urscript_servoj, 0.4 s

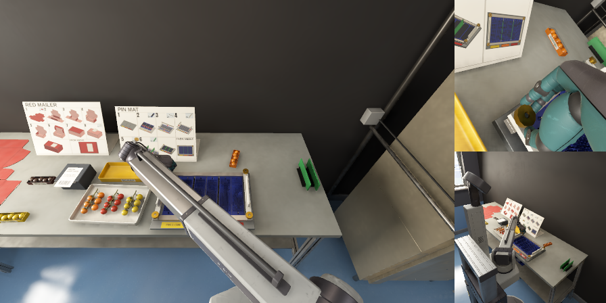R joints -48 84 304 -35 -97 110, 638 489 67, 1 0 -100, 46 -89 1, 20, tips 2 30 120, 24 66 123, 6 65 122, -8 29 69, -18 28 71. Torso joints 701. Base. Head 1 46. Camera 34 175 832, 70 2 -72, 3 -100 0
servoj([-0.8375, 1.4644, 0.304, -0.6108, -1.6912, 1.9220])
rq_move(200)
set_thumb([0.002, 0.030, 0.120])
set_index([0.024, 0.066, 0.123])
set_middle([0.006, 0.065, 0.122])
set_ring([-0.008, 0.029, 0.069])
set_little([-0.018, 0.028, 0.071])
set_torso([0.701])
set_base([0.000, 0.000, 0.0000])
set_head([0.0252, 0.8002])

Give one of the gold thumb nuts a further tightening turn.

servoj([-0.8358, 1.4672, 0.305, -0.6006, -1.6923, 1.9189])
rq_move(159)
set_thumb([0.012, 0.023, 0.121])
set_index([0.023, 0.073, 0.122])
set_middle([0.007, 0.074, 0.122])
set_ring([-0.008, 0.030, 0.072])
set_little([-0.018, 0.030, 0.073])
set_base([0.000, 0.000, -0.0005])
set_head([0.0268, 0.8001])
